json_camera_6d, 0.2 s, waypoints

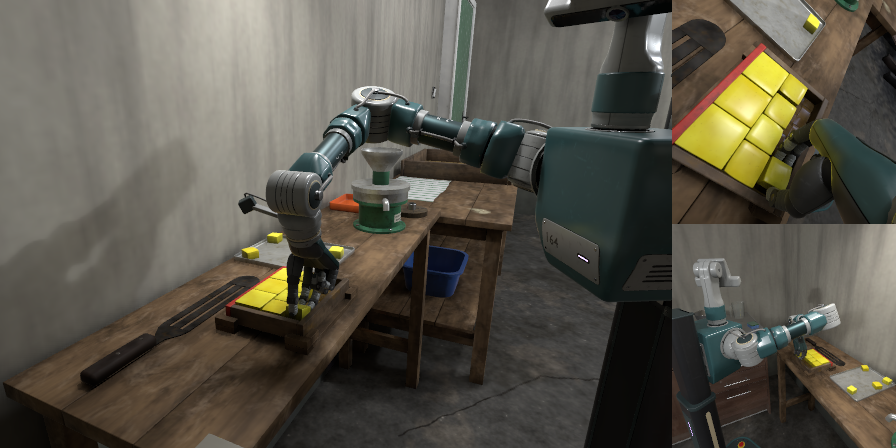R -64 149 741, -14 99 0, 40 6 92, 32, tips 14 19 125, 23 65 126, 6 66 125, -10 41 61, -22 40 55. Base. Camera 418, 0 -95 -30
{"arm": {"position": [-0.064, 0.149, 0.741], "rotation": [-0.908, -0.125, 0.400, 0.396, 0.059, 0.916], "gripper": 0.032, "thumb": [0.014, 0.019, 0.125], "index": [0.023, 0.065, 0.126], "middle": [0.006, 0.066, 0.125], "ring": [-0.010, 0.041, 0.061], "little": [-0.022, 0.040, 0.055]}, "base": [0.000, 0.000, 0.000]}

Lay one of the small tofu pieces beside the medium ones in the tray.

{"arm": {"position": [-0.064, 0.151, 0.740], "rotation": [-0.908, -0.125, 0.400, 0.396, 0.059, 0.917], "gripper": 0.029, "thumb": [0.014, 0.020, 0.125], "index": [0.024, 0.063, 0.125], "middle": [0.006, 0.064, 0.124], "ring": [-0.010, 0.041, 0.060], "little": [-0.022, 0.040, 0.055]}, "base": [0.000, 0.000, 0.000]}
